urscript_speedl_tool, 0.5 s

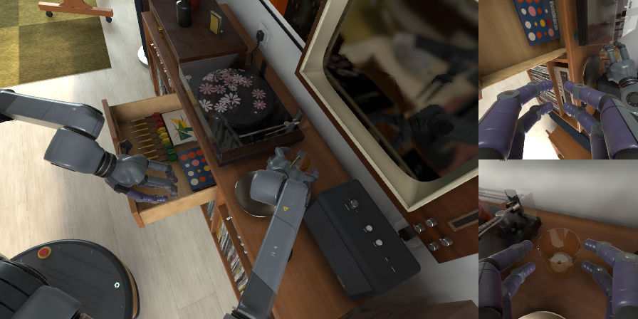R 297 751 472, 54 57 62, 74 3 -67, 90, tips 22 -55 176, 22 55 176, -22 54 176, -22 -54 176. L -106 709 340, 68 73 8, 72 -68 9, 18, tips 22 19 176, 22 -18 175, -22 -18 175, -22 18 176. Camera 965, 11 84 54, 99 -14 0

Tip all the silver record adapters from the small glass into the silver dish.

speedl(in_tool([-0.007, 0.005, 0.005, 0.10, 0.46, -0.11]), a=5) # right
rq_move(102) # right
set_thumb([0.000, 0.000, 0.000]) # right
set_index([0.000, 0.000, 0.000]) # right
set_middle([0.000, 0.000, 0.000]) # right
set_ring([0.000, 0.000, 0.000]) # right
speedl(in_tool([-0.001, 0.000, -0.001, 0.00, 0.00, 0.00]), a=5) # left
rq_move(225) # left
set_thumb([0.000, 0.000, 0.000]) # left
set_index([0.000, 0.000, 0.000]) # left
set_middle([0.000, 0.000, 0.000]) # left
set_ring([0.000, 0.000, 0.000]) # left
